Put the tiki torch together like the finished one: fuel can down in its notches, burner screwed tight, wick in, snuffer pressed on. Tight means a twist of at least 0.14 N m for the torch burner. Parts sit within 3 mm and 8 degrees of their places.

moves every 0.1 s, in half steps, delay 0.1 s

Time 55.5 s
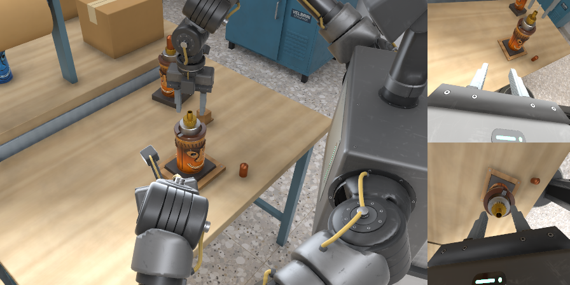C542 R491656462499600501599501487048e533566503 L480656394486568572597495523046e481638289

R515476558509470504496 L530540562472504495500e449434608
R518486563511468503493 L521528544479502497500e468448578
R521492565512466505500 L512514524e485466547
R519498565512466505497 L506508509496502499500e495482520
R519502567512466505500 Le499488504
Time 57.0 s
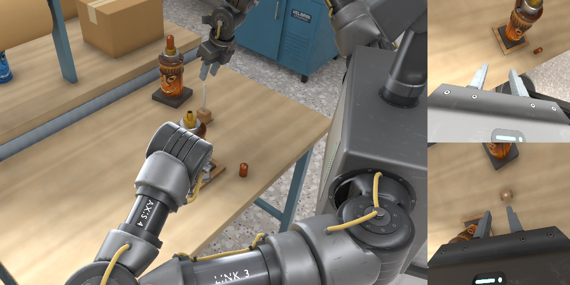C542 R501662511476595518569504572033e561571533 L486664407491581558598496521046e469623314

R499532535512468505500e524550539
R496524526509474504500e518542531
R496516516505482503500e513524517
R498508507502488501500
hold
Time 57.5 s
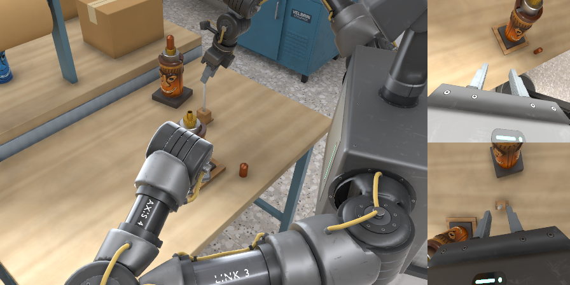C542 R501669519469593518551500586033e566581541 L486664407491581558598496521046e469623314

R500500500
hold
hold
R497512503
R491524504e489526507
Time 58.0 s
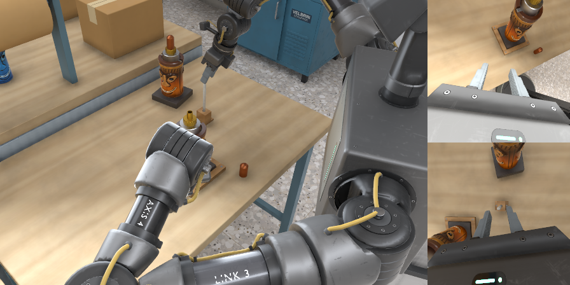C542 R501669519468593518550500587033e566581542 L486664407491581558598496521046e469623314

R489534505e488538511
R489532507e490534509
R493522506
hold
R500502498
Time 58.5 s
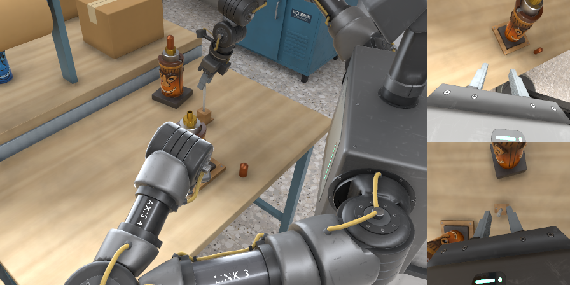C542 R498676520468593518550500587033e564588543 L486664407491581558598496521046e469623314

hold
R500500500500500502466
hold
hold
hold
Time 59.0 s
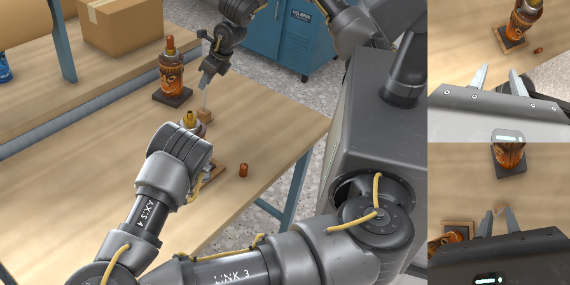C542 R498676520468593518550500587019e564588543 L486664407491581558598496521046e469623314

hold
hold
R500492500 L506502507498500500500e497490511
R500478500 L519510518e493476531
R500456498e506490499 L536520534496498499500e489462554
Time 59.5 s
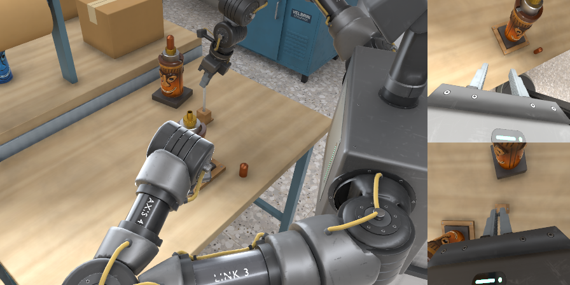C542 R498675520467593518550500587007e564588543 L487665407491581557598496521046e468622315

R501436496500498498500e512464491 L552528549494498500500e487446586
R499418488500494500500e514446482 L567534561492498500500e493432617
R496406474500488500500 L574536566492500500500e502424638
R494402458500484500500 L577536567492500500500e515436651
R490400445500482500500 L577536569492498500500e525462657
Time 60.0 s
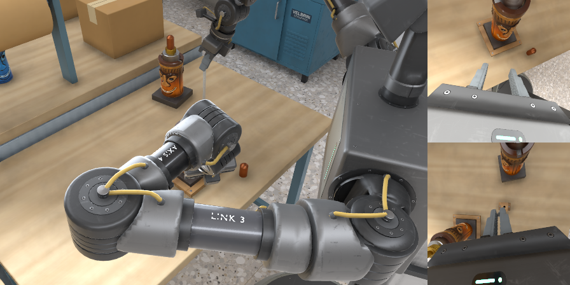C542 R498656516466593516544500590007e568579541 L502673422491585552597497522046e466608339

R490406435500482498500e500426452 L577538569492498500500e540474657
R488410429500482498500e499424447 L575540570492498500500e552476648
R486414421500480500500e495434446 L573544570492500500500e558494638
R487422417500480500500e487448450 L569550569492500500500e557520620
R484430411500480500500e482452447 L560554565491498498500
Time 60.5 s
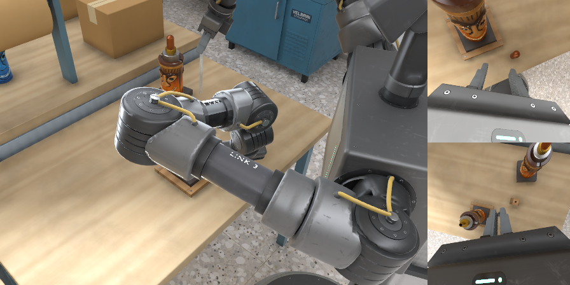C542 R495632498464593511529500596007e568561529 L521684441490589545597499523046e477601378

R482438405500480500500e479454443 L548556558492498500500
R481448400500480500500e475460442 L534550545494500500500
R482458395500480500500e470466439 L522538531496500499500
R483474401500480500500e468476446 L510522516
R486492413500480500500e468486456 L504510507498500500500
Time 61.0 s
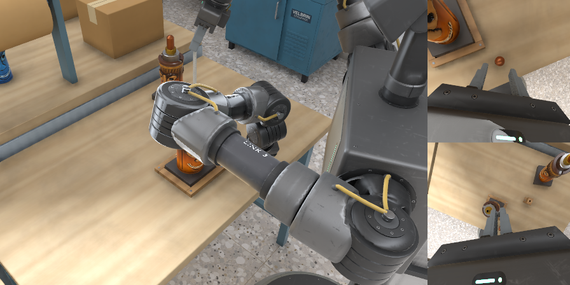C542 R491618473463593505511499599007e562550514 L531696453490591539597500525046e488610398

R490506435498484500500e474496471
R494512458498488500500 L500500502500500500500
R497510480498492500500
R499506490500494500500
hold
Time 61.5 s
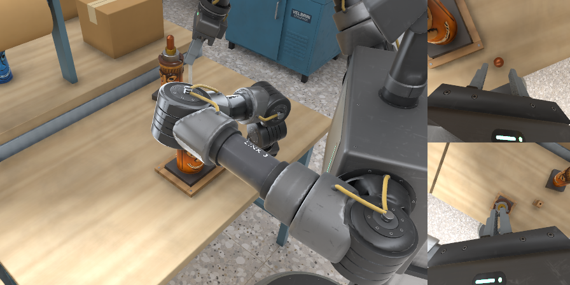C542 R489620461463593500500500600007e556548507 L531697454490592539597500525046e489611399

hold
hold
hold
R498504500
R496510501
R498518500
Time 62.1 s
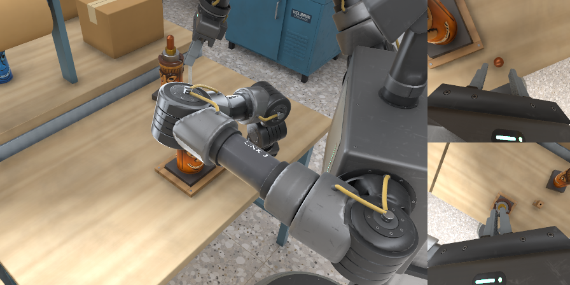C542 R489620460463593500499500600007e556548507 L531697454490592539597500525046e488611399

R498528500
R500546502
R500560500
R500572500
R500576500e467532508
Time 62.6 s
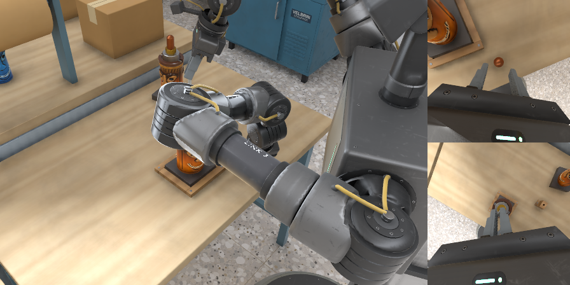C542 R489631460463593500499500600007e551553509 L531697454490592539597500525046e488611399

R500580500e465534507
R502578500e464536505
R502570500e466536504
R500558500e472532503
R500540500
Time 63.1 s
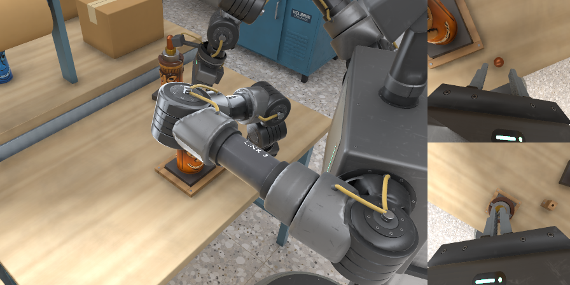C542 R489651461463593500499500600008e542562510 L531697454490592539597500525046e488611399

R500526498
R500512498
R500506500
hold
hold
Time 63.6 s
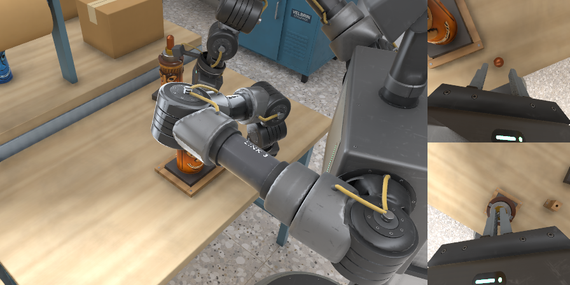C542 R489656460463593500499500600008e539566510 L531697454490592539597500525046e489611399

hold
R502500500500500500516 L499514504
L497528511
R500500500 L496542517
L495548520
L496542517
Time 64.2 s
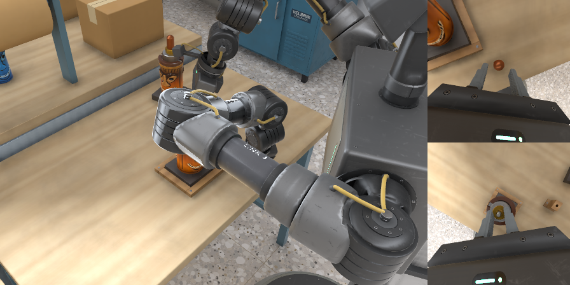C542 R489656461463593500499500600024e539566511 L530702456490592539597500525046e489616399

L495532512
L498518507
L499508504
L500502502
hold
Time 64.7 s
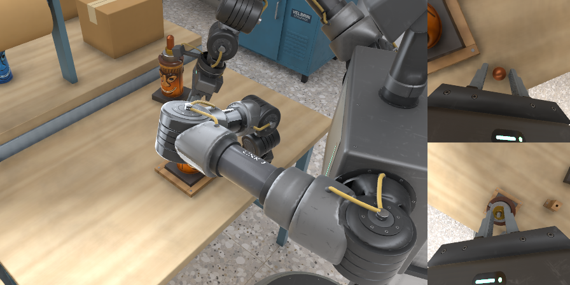C542 R489656461463593500499500600024e539566511 L529709459490592539597500525046e489622400

L500500498500500500460
L500500498500500500460
L500500500500500500460
L500500500500500500460
hold
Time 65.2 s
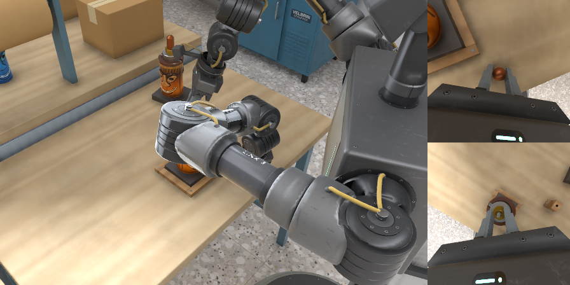C542 R489656461463593500499500600024e539566511 L529710459490592539597500525024e489622400

hold
R502498500
R507490502500502500500
R515480511500504500500 L500496500
R529472532500510500500 L498484500500498500500
R543468555500518500500 L496466501
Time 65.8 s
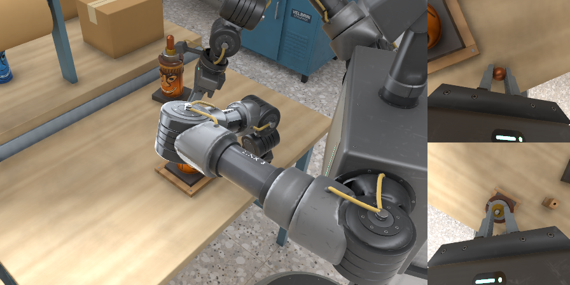C542 R491654462463593501501500600024e541564511 L529709459490592539597500525024e489622400

R556470576500526500500e569480546 L490440501500496500500
R562476590500530500500e579484552 L484418502500492500500
R561484596500530500500e582494556 L474404502500490500500
R562488600500532500500 L469398502500490500500
R561492602500532500500 L464396503500490500500e495410472
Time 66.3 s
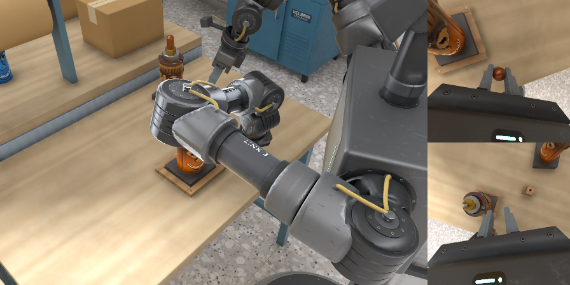C542 R505647484464593509525500597024e558561524 L525690459488591539595500530024e488609398

R558494601502532500500 L460400504498490500500e505398472
R561496602501532498500 L453400504498490500500e506402466
R560496600502532500500 L449402503500490500500e500422459
R558496601500532500500 L443408504500490500500
R557498601500532500500e584542539 L436414506500492500500
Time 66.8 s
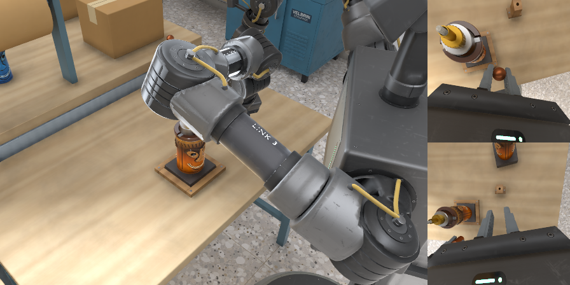C542 R520646510467593519551500586024e581567538 L513664460484592537592500539023e488586390

R554498598502532500500e578526524 L425422507500490500500e502446458
R549498589502532500500e566520516 L421434506500490500500e507444463
R539496564501526498500e544516512 L427458504500490502500e504466474
R525498543502518500500e528508505 L433480505502490501500e496490484
R512500524502510500500e514498499 L453500504500492500500
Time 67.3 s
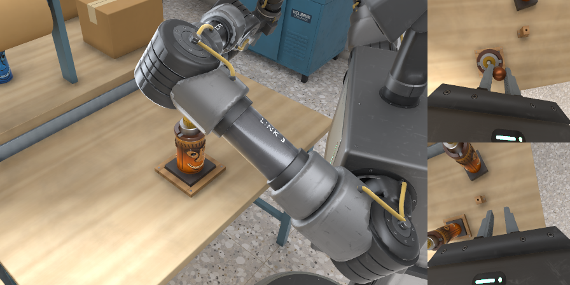C542 R532645531473593526571501570024e600575546 L495648461481592535589500547024e489573380

L469506502500494500500
R501498504 L485506500
hold
L500500500
hold
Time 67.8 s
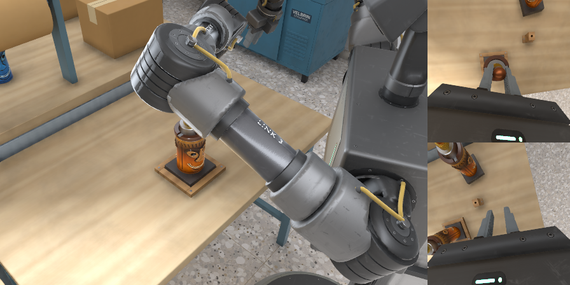C542 R533645534474593527573500568024e602575546 L489649461480592535587500550024e487574379

hold
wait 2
L502506500
L502514500
L500524500
L500530500
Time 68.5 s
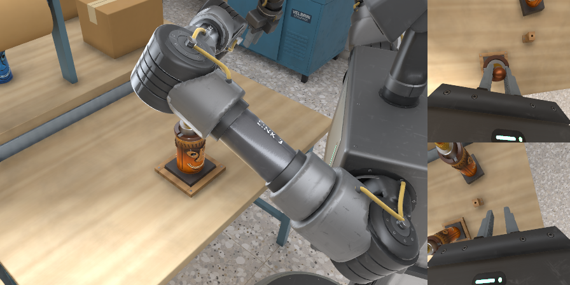C542 R533645534474593527573500568024e602575546 L489651461480592535587500550024e487575380

L500532498
L500530498
L500524498
L500518500
L500512500
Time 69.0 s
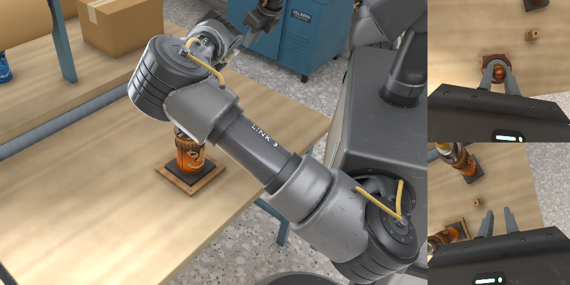C542 R533645534474593527573500568024e602575546 L489658461480592535587500550024e485580381

hold
hold
hold
L500502500
L500496500
L500494500
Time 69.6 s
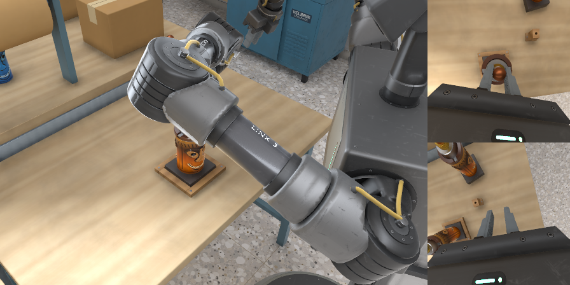C542 R533645534474593527573500568024e602575546 L489659461480591535587500550024e485581381

hold
hold
hold
hold
L500502500
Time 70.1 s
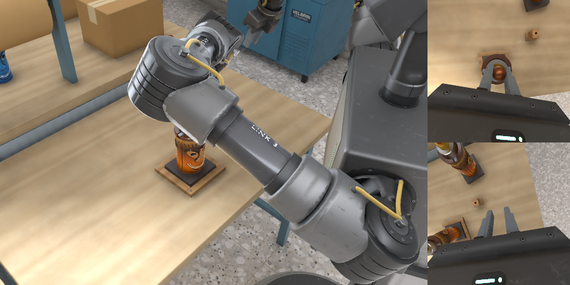C542 R533645534474593527573500568024e602575546 L489658462480592535587500550024e485580381

L500504500500500500520
L500504500
hold
hold
L501498498
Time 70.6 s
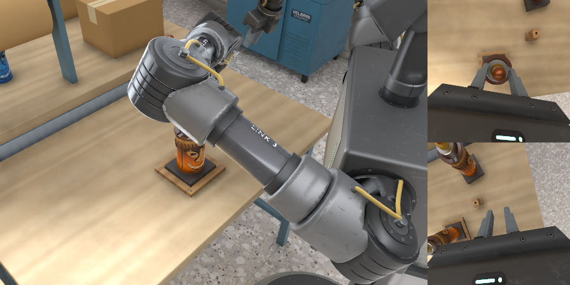C542 R533645534474593527573500568024e602575546 L489659462480592535587500550044e485581381

L504486493
L507470488
L511446479
L515428471
L519418468
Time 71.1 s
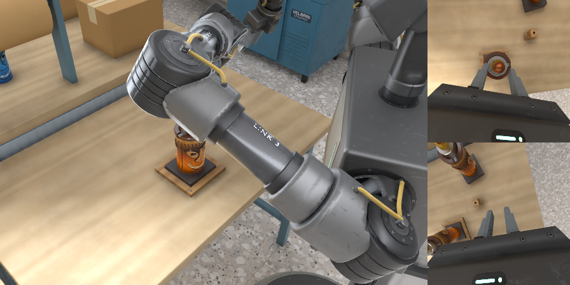C542 R533645534474593527573500568024e602575546 L491651459480592535587500550044e486577379

L517424469
L511446479
L504474491
L501492498
hold
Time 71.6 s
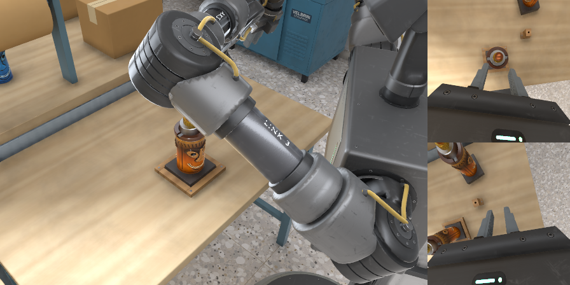C542 R533645534474593527573500568024e602575546 L494637453480592535587500550044e489567372

hold
hold
hold
hold
hold
hold
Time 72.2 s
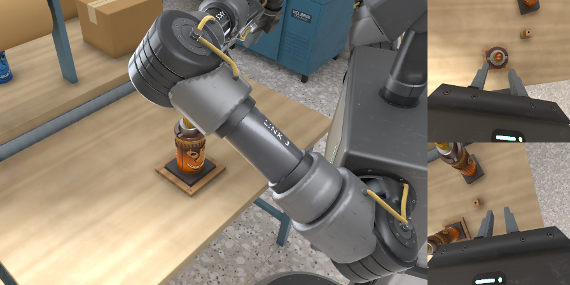C542 R533645534474593527573500568024e602575546 L494637453480592535587500550044e489566372

hold
hold
hold
hold
hold
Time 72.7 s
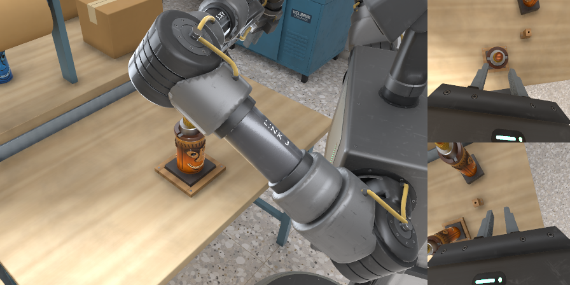C542 R533645534474593527573500568024e602575546 L494637453480592535587500550044e489566372

done
